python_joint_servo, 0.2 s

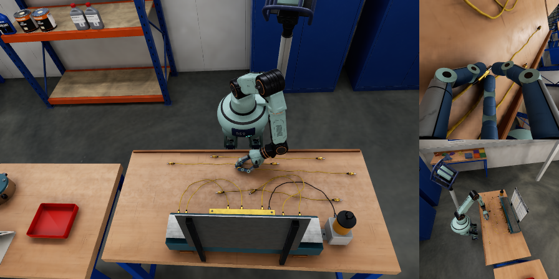R joints -26 37 124 111 -64 48, 367 -29 22, 15 -83 -54, -80 -42 42, 10, tips 0 -13 146, 11 6 147, -11 7 147. Torso joints 280. Base. Camera 1204 -18 1310, -62 -11 -78, -6 99 -10
arm.servo_j([-0.456, 0.650, 2.163, 1.943, -1.120, 0.838])
arm.gripper.move(0.010)
arm.move_thumb(0.000, -0.013, 0.146)
arm.move_index(0.011, 0.006, 0.147)
arm.move_middle(-0.011, 0.007, 0.147)
torso.move(0.280)
base.move(0.000, 0.000, 0.000)

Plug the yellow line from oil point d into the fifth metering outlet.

arm.servo_j([-0.456, 0.646, 2.165, 1.944, -1.120, 0.836])
arm.gripper.move(0.014)
arm.move_thumb(0.000, -0.016, 0.147)
arm.move_index(0.014, 0.008, 0.147)
arm.move_middle(-0.015, 0.008, 0.147)
